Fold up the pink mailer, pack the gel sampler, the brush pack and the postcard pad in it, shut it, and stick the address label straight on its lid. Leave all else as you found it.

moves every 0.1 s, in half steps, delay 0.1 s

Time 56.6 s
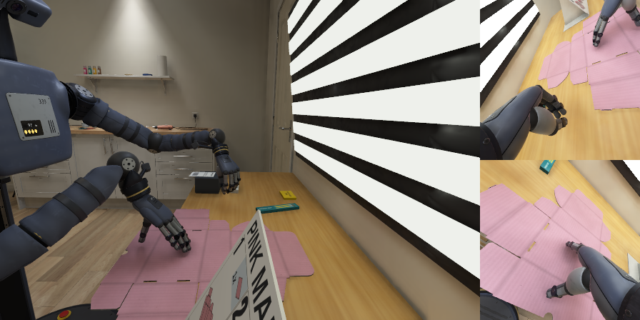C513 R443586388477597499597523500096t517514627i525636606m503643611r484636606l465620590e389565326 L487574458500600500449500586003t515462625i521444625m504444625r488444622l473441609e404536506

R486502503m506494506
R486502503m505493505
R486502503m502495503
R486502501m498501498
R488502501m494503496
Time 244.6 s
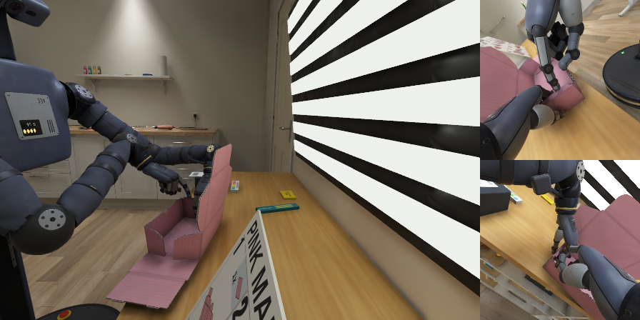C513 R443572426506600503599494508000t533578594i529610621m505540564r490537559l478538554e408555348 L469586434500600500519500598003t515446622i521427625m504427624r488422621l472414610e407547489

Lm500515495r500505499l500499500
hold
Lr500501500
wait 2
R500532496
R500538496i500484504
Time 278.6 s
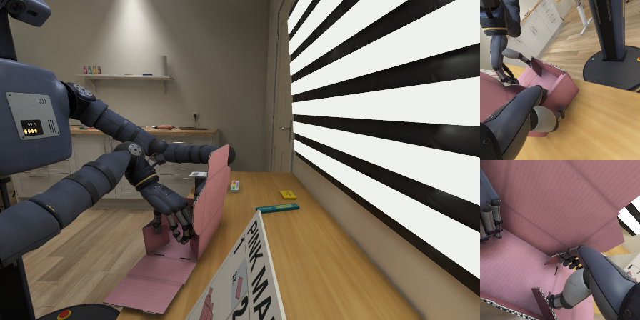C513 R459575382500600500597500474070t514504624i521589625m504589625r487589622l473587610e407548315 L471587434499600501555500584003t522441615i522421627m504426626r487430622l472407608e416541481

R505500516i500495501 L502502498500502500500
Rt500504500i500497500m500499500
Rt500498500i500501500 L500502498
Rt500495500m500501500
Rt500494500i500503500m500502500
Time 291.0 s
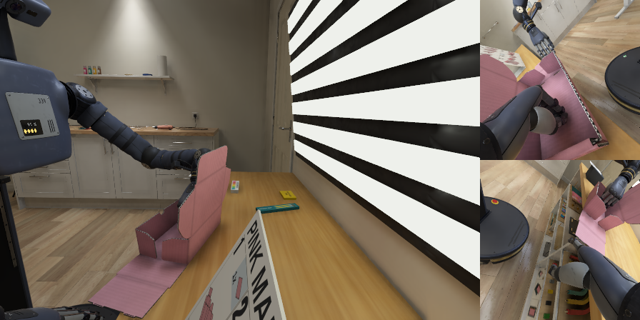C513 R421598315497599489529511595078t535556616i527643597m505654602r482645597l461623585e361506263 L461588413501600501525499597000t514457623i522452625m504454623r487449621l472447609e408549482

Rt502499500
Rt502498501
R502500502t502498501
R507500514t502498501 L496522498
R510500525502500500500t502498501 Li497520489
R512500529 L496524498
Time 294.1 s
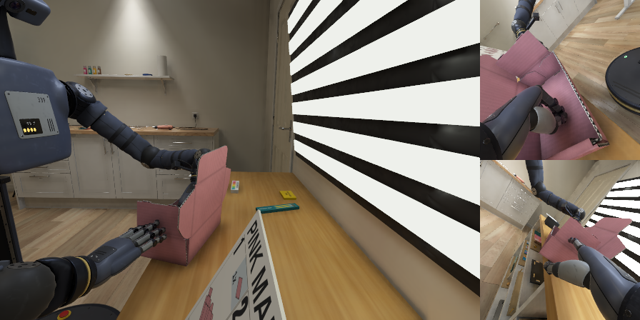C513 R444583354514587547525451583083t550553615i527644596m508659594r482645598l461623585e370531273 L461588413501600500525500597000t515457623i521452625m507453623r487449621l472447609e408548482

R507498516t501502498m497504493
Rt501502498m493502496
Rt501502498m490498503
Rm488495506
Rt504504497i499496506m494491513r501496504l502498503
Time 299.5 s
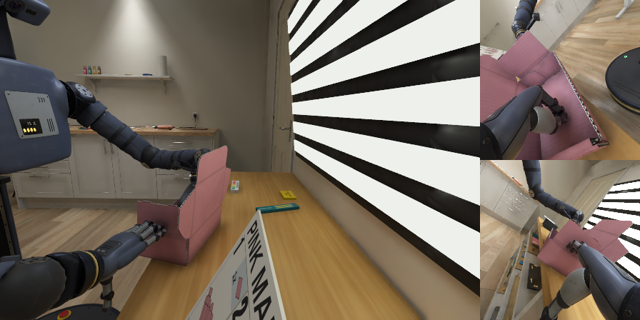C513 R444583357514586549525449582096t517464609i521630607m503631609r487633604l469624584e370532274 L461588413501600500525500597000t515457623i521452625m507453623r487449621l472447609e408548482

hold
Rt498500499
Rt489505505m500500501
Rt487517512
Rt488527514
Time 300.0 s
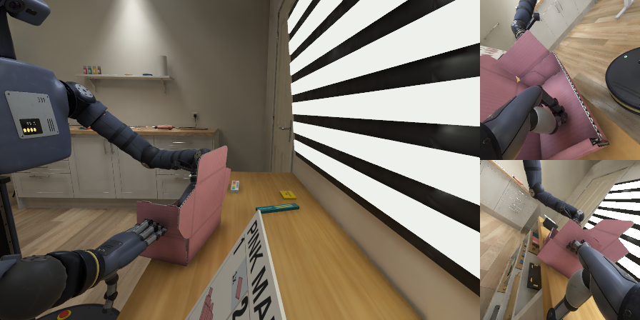C513 R444583357514586548525449583096t513465608i521629607m505630607r487631604l469625584e370532274 L461588413501600500525500597000t515457623i521452625m507453623r487449621l472447609e408548482

Rt493523509
Rt499532508
Rt504544506
Rt504542504
hold
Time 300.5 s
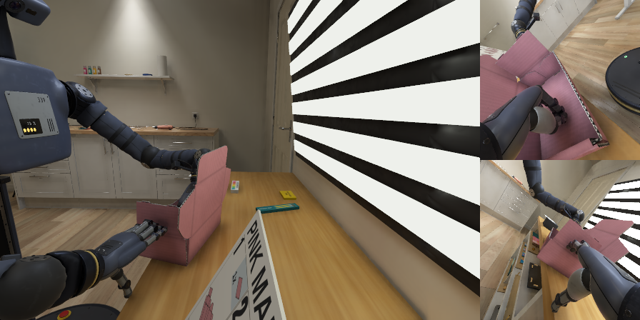C513 R444583357514586548525450583096t501507625i521629607m505630608r487631604l469625584e370532274 L461588413501600500525500597000t515457623i521452625m507453623r487449621l472447609e408548482

hold
hold
hold
hold
R506506500
hold
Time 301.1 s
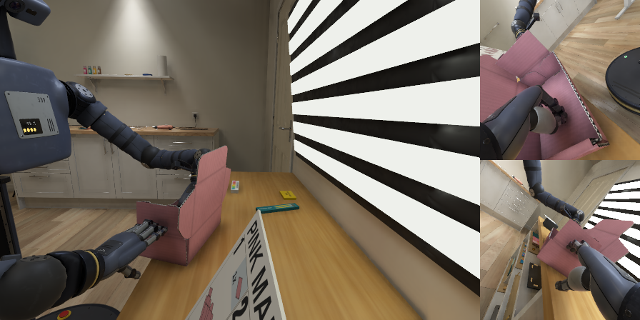C513 R444583357514586548525449583080t505534626i521630607m505630608r487631604l469625584e370532274 L461588413501600500525500597000t515457623i521452625m507453623r487449621l472447609e408548482

hold
hold
R504496500
R506488502e507486491
R506484506
R507484508498500502500
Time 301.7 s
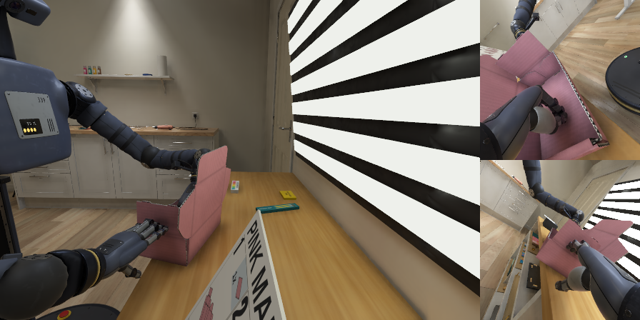C513 R445581357514586548525450583080t505534626i521629607m505630608r487631604l469625584e372530273 L461588413501600500525500597000t515457623i521452625m507453623r487449621l472447609e408549482

R507486512
R507486516
R508490522m500502499
R510492523
R510498525m500503499
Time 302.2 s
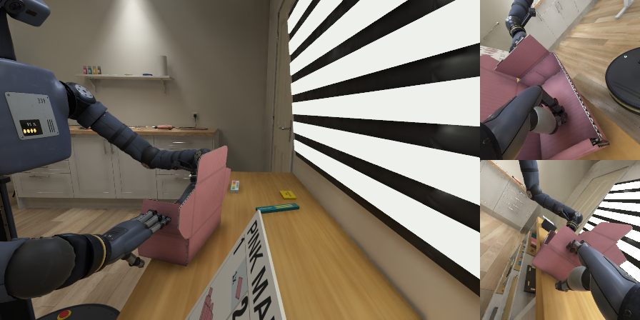C513 R446577360514587548525450583079t505534626i521629607m505627609r487631604l469625584e374530273 L461588413501600500525500597000t515457623i521452625m507453623r487449621l472447609e408549482

R510502525
R510506523
R510506521
R509508517
R509508515
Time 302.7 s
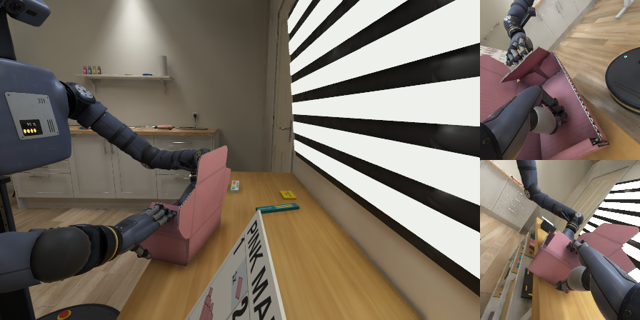C513 R448577366514587548525450583080t505534626i521630607m505629608r487631604l469625584e377532275 L461588413501600500525500597000t515457623i521452625m507453623r487449621l472447609e408549482

R507508510
hold
hold
hold
R505502508496500500500
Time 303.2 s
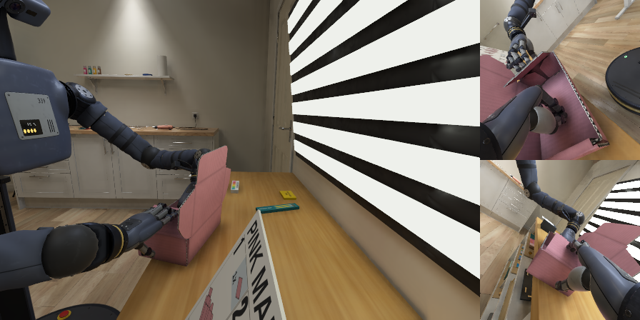C513 R448578368514587548525450583080t506534626i521630607m505630607r487631604l469625584e378533277 L461588413501600500525500597000t515457623i521452625m507453623r487449621l472447609e408549482

R507502518494502502500
R510502521492500503500
R510502521492500503500
R509502519492500503500
R509502517494500502500
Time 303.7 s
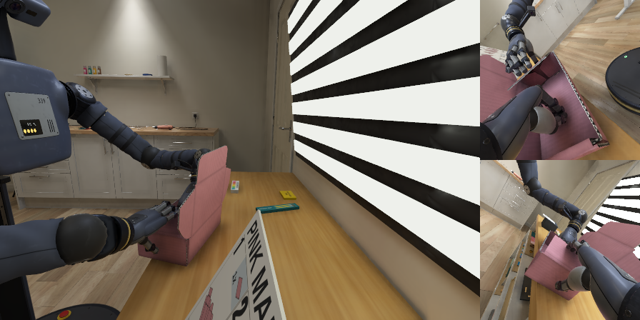C513 R450578372513589544526454585081t505534626i521630607m505630607r487631604l469625584e382533278 L461588413501600500525500597000t515457623i521452625m507453623r487449621l472447609e408549482

R507502512
R504502504498500500500
R504502500
hold
hold
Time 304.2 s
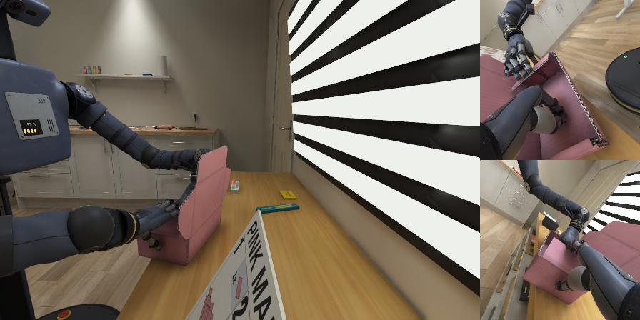C513 R450577375513590542526456586081t505534626i521630607m505630607r487631604l469625584e385532279 L461588413501600500525500597000t515457623i521452625m507453623r487449621l472447609e408549482

hold
R504504504
R504504506
R506504506498500502500
R506506506
R507506508
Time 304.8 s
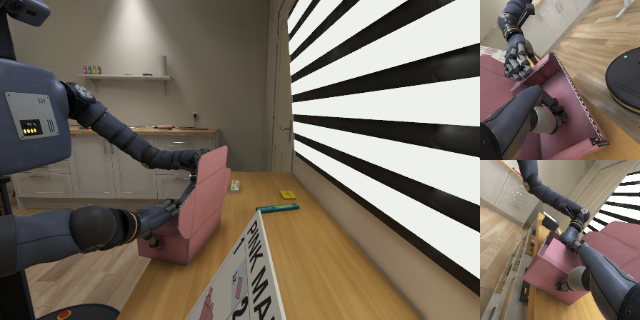C513 R451577375513590541526457586082t505533626i521630607m505630607r487631604l469625584e386533279 L461588413501600500525500597000t515457623i521452625m507453623r487449621l472447609e408549482

R505506508
R504502500
R502504498t500504499
hold
hold
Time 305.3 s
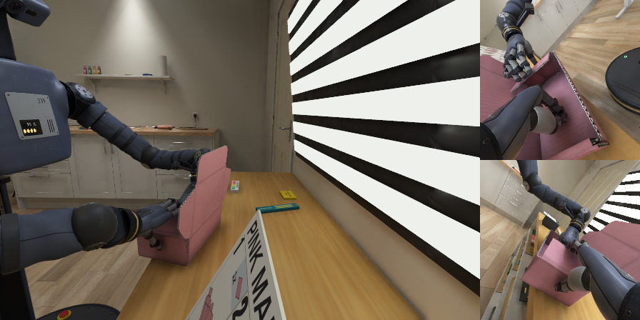C513 R451577376513590541526457586084t505531626i521630606m505631607r487631604l469625584e386533280 L461588413501600500525500597000t515457623i521452625m507453623r487449621l472447609e408549482

hold
hold
Rt497490500i503494506m499495507r498495507l494496504
Rt493474498i502495506r499495507l497491510
Rt491466496i502493507r499484509l500495506
Rt492490499i501490507r500483508l503496505
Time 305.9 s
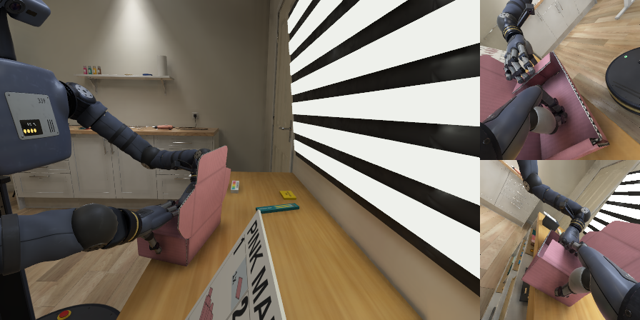C513 R451578376512590541526457586095t501517625i523626611m504628612r486627610l465619590e386533280 L461588413501600500525500597000t515457623i521452625m507453623r487449621l472447609e408549482

Rt496516500i500486507m500498502r500483507l503495505
Rt500526501i499485507m500499501r500483506l502493506
Rt502522500i498485506r501483504l502492507
Ri498487505r501482503l502492506
Rt502505500i498487504r502482502
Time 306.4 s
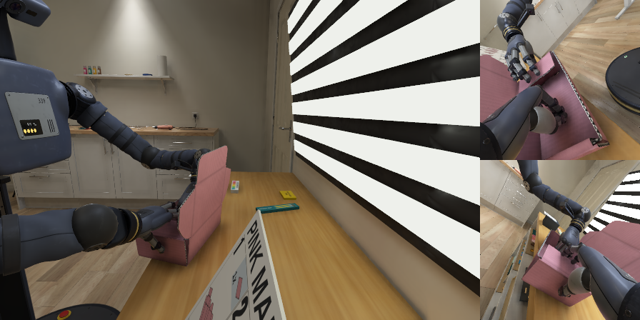C513 R451578376512590541526457586073t496528624i522607621m504626615r487602619l470611598e386533280 L461588413501600500525500597000t515457623i521452625m507453623r487449621l472447609e408549482

Ri499487503r502484501l502493504
Ri500488503r502486501
Ri500489503r501489502
Ri501490502r500494503
Ri501491502r498500503l501499501
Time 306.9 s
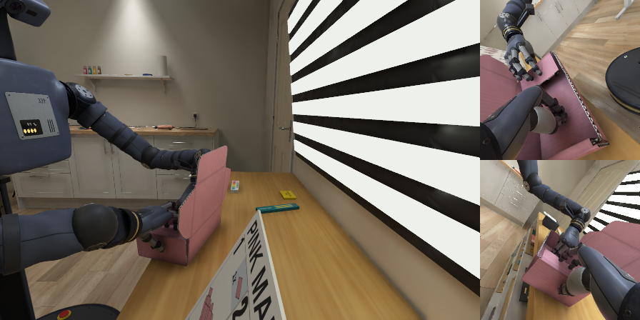C513 R451578376513590541526457586065t497528625i521591626m504626615r489586623l472602603e386533280 L461588413501600500525500597000t515457623i521452625m507453623r487449621l472447609e408549482

hold
hold
R504506502i499505498r500508496l500501500
R504506506i499508497r501507496
R505506508i498508497r501507496
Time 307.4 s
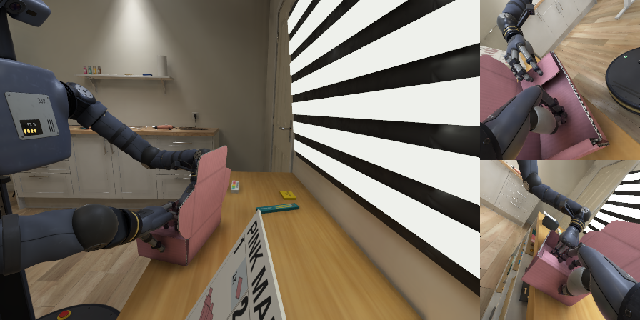C513 R451578376512590541526457586065t497529625i521592626m504626615r487591622l473602604e386533280 L461588413501600500525500597000t515457623i521452625m507453623r487449621l472447609e408549482

R507504508i499507497r500503499
R507504508i500502498r500500501
R507504510i501496501
hold
Ri501493503r500498501
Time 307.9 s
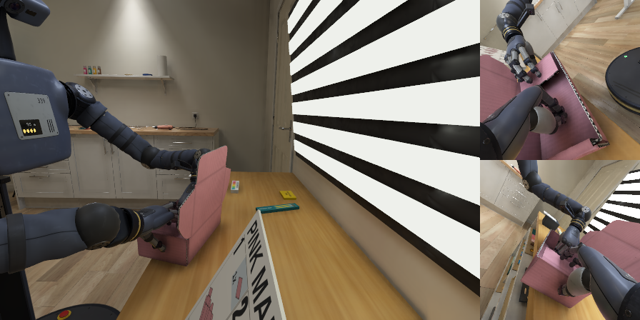C513 R451578377513590541527457586069t496527625i521598623m504626615r488595621l473601604e387533280 L461588413501600500525500597000t515457623i521452625m507453623r487449621l472447609e408549482

R504506506i501492503
hold
Ri501491502
Ri501491501r500501500
hold
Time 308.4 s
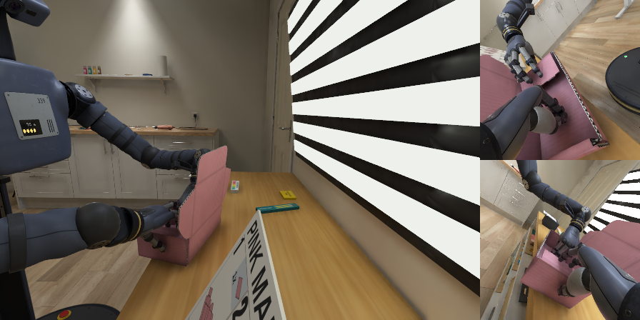C513 R451578377513590541527457586067t496526625i522592626m504626615r488593622l473601604e387533280 L461588413501600500525500597000t515457623i521452625m507453623r487449621l472447609e408549482

hold
hold
R504508506494498502500
R505508510488498505500
R507508512484498505500
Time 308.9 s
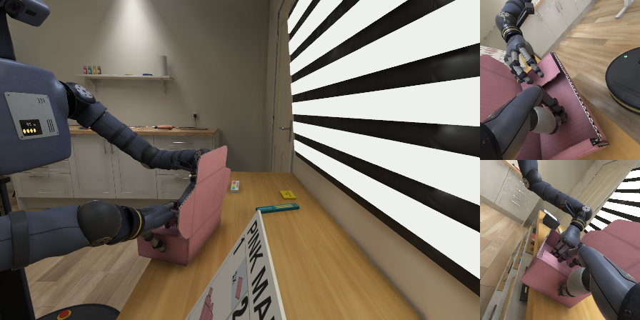C513 R451578377512592538527460588066t496526625i522590627m504626615r488594622l473601604e388533281 L461588413501600500525500597000t515457623i521452625m507453623r487449621l472447609e408549482

R507508512480498507500
R505510512478498508500
R505510512480498505500
R505510512482498505500
R505508510484498505500
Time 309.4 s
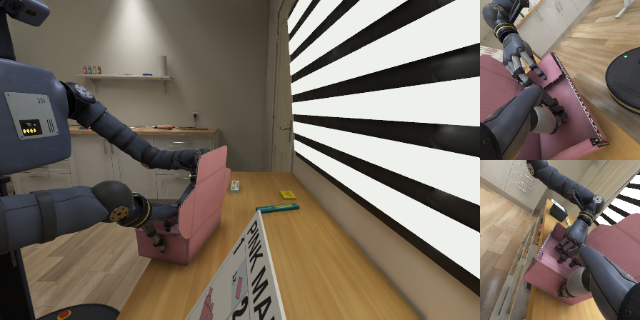C513 R452579378507597521529477593066t496524625i522586627m504626615r488594622l473601604e395529283 L461588413501600500525500597000t515457623i521452625m507453623r487449621l472447609e408549482

R505508508490498505500
hold
hold
Ri499496499r500493500l500495503
Ri499487499r499482500l497492504
Rr497487502l496484506
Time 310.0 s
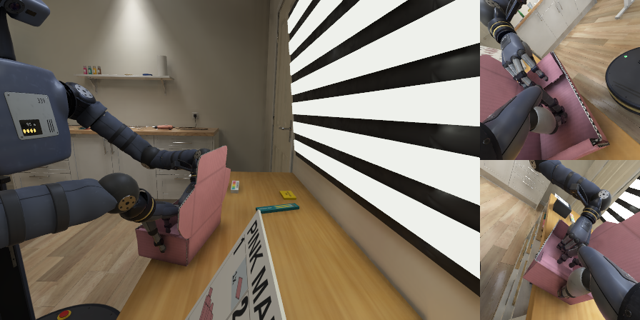C513 R452579379505599516529484594067t496523625i522585626m504626615r488590622l473598606e398529285 L461588413501600500525500597000t515457623i521452625m507453623r487449621l472447609e408549482

Ri500489500r498484499l497484505
Rt502509500i500495500r500485498l497487504
R504506504i500498500r501484497l497495501
Rr501485496l497499500
Ri499494499r501484495l500497500
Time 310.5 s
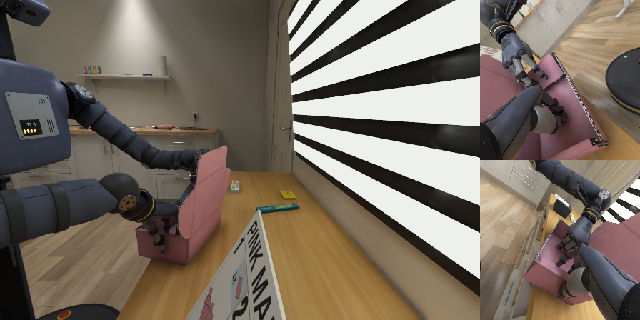C513 R452579379505599515529484594064t495522625i521577626m504626615r486570622l467578612e398529285 L461588413501600500525500597000t515457623i521452625m507453623r487449621l472447609e408549482

Rt502509499r502484494l501495500
hold
hold
hold
hold
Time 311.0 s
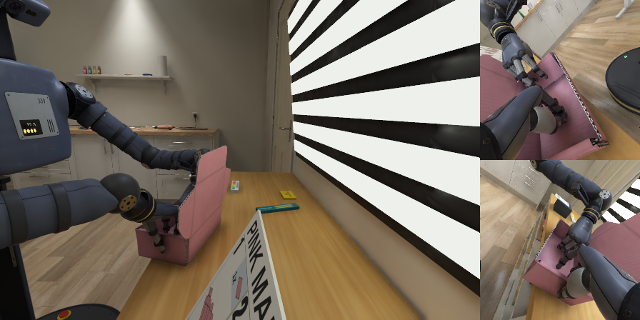C513 R452579379504599515528484595061t496522625i521571625m504626615r487559618l468573612e398529285 L461588413501600500525500597000t515457623i521452625m507453623r487449621l472447609e408549482

hold
R504504500t515478501i500495500m500490505r501506503l505509497
R506504496t519471500
R505506492i500495500l504506498
R507506489i500494500m500494504l501498499
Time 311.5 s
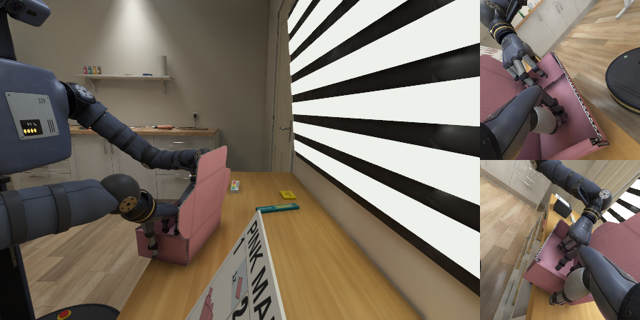C513 R452580379504599516528484595076t511501626i521567626m504617619r488564621l472581610e398529285 L461588413501600500525500597000t515457623i521452625m507453623r487449621l472447609e408549482

R507506487t502495499i500499500m500495503
R507504489m500495503l500496500
Rm500494503l500495500
Rm500495503r500499500l500495500
Ri500498499m500495502r500499500l500495500
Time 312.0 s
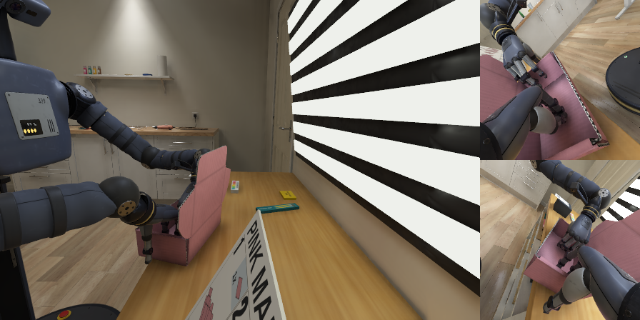C513 R452580377504599516528484595081t514492624i521568626m504609624r488566622l473574609e397529284 L461588413501600500525500597000t515457623i521452625m507453623r487449621l472447609e408549482

Rm500495501l500495500
Rm500495500r500499500l500495500
Rm500494500l500495500
Ri500499500m500494500l500495500
Rm500494500l500495500
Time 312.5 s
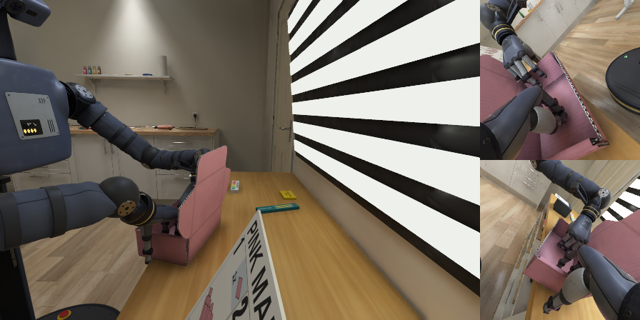C513 R452580377504599516528484595077t515492624i521568626m504601625r488567622l472567609e397529284 L461588413501600500525500597000t515457623i521452625m507453623r487449621l472447609e408549482

Rm500494500l500495500
Rm500494500l500495500
Rm500495500l500495500
Rm500495500
R504504496m500495500l501500500
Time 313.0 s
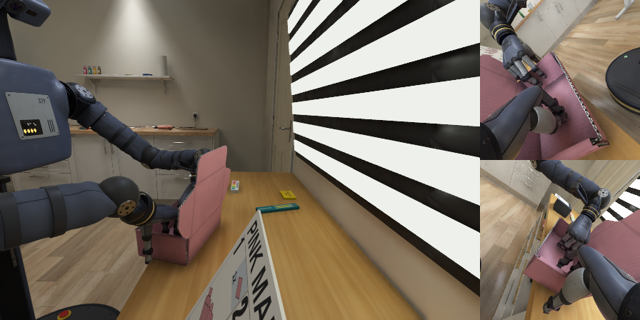C513 R452580377504599516528484595073t515492624i521569626m504592625r488567622l472561610e397529284 L461588413501600500525500597000t515457623i521452625m507453623r487449621l472447609e408549482

Rm500495500
Rm500495500
Rm500495500
Rm500495500
Rm500495500
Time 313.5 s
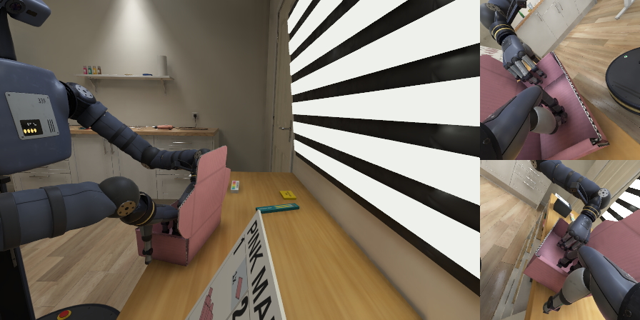C513 R452580377505599516528484595069t515492624i521569626m504584625r488567622l473562610e397529284 L461588413501600500525500597000t515457623i521452625m507453623r487449621l472447609e408549482

Rm500495500
Rm500495500
Rm500495500
Rm500495500
Rm500495500
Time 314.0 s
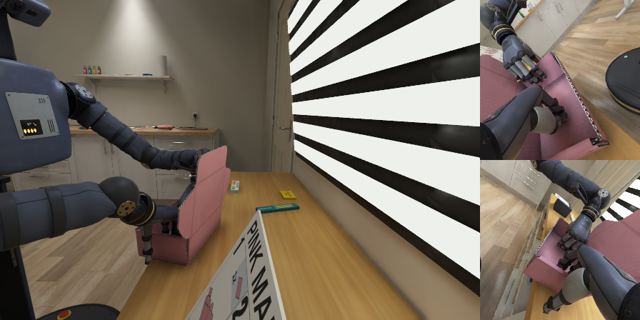C513 R452580377504599516528484595065t515492624i521569626m504577625r488567622l473562610e397529284 L461588413501600500525500597000t515457623i521452625m507453623r487449621l472447609e408549482

Rm500495500
Rm500496500
Rm500496500
Rm500496500
Rm500496500
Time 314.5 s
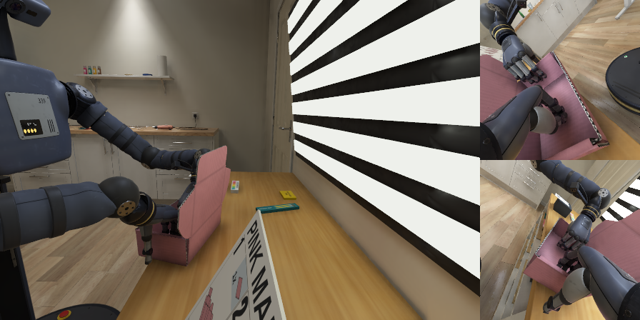C513 R452580377504599516528484595062t515492624i521569626m504570625r488567622l473562610e397529284 L461588413501600500525500597000t515457623i521452625m507453623r487449621l472447609e408549482

Rm500496500
Rt500501500i500498499m500501500l500503500
Rt501519503i500489497m500496498r500497499
Rt501537502i499481494m500492497r500495498
Rt502547498i499476492m500489496r500493498l500500499
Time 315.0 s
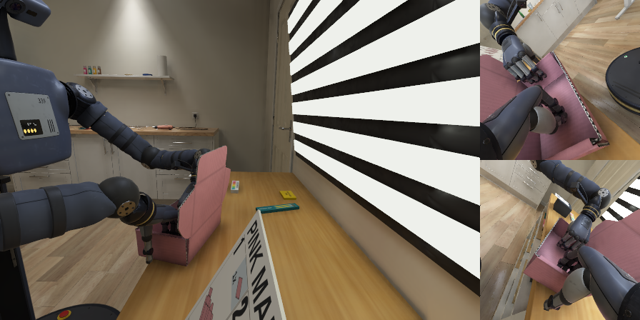C513 R452580377504599516528484595040t515508627i521563625m504565624r488564621l473565610e397529284 L461588413501600500525500597000t515457623i521452625m507453623r487449621l472447609e408549482

Rt502535496i499481492l500498499
Rt502528489i499479493m500487498l500497499
R502500500t503532482i497468489m501477497r500498500l500499500
Rr500498500l500499500
Rt503533483
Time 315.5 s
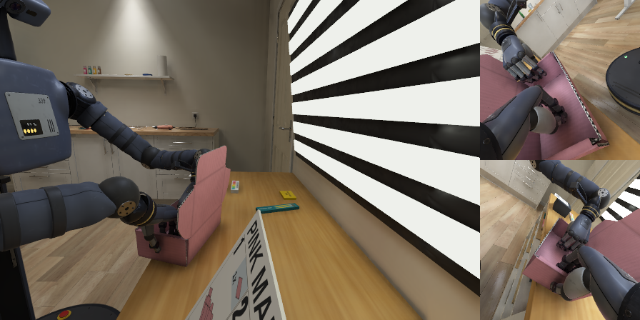C513 R453580377505599516528483594011t516527625i522553626m504553625r488559620l473562609e397529284 L461588413501600499525500597000t515457623i521452625m507453623r487449621l472447609e408549482

Rt504536483r500498500
Rr500498500l500499500
hold
R502508496i496475487r500498500 Lt506463477
R502508500
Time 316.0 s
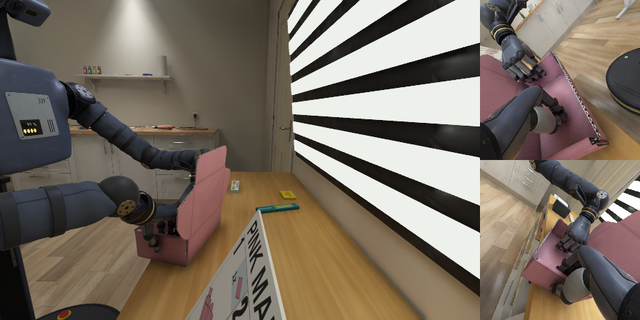C513 R453579377505598517528482594010t516525624i522550626m504550626r488556620l473561609e397529284 L461588412501600499525501597000t515457623i521451625m507453624r487449621l472447609e408549481

R502508502
R502508504m501485492r500498500l500499500
R502508506
R505508510 L498528504
R505508510m501486492r500498499
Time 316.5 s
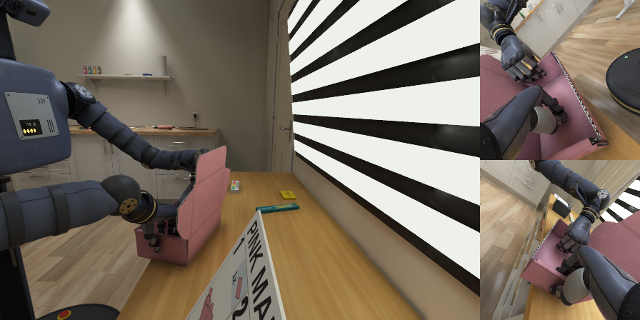C513 R453579378505599516528483594010t516522624i521547625m505548625r488554620l473560609e398529285 L461588412501600499525501597000t515457623i521452625m507453624r487449621l472447609e408549481

R505508512t504540484
hold
hold
hold
R505504512502500500500
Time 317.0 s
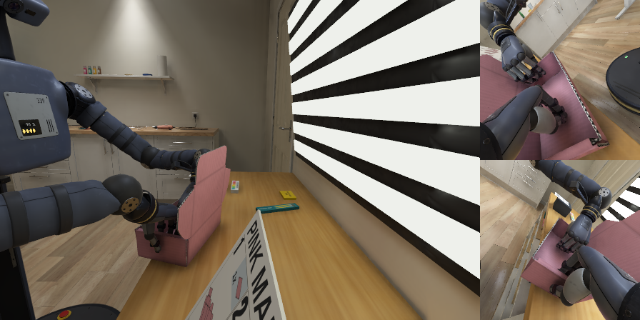C513 R453580378504599515529485595003t515523624i520541622m504542622r488552619l473560609e399529286 L461588412501600499525500597000t515457623i521452625m507453624r487449621l472447609e408549482

Rt505539485m501491494l500499500
hold
hold
R505504508502498500500 L498504502
R504502506 L498482502
R504502502502496500500 L500458500
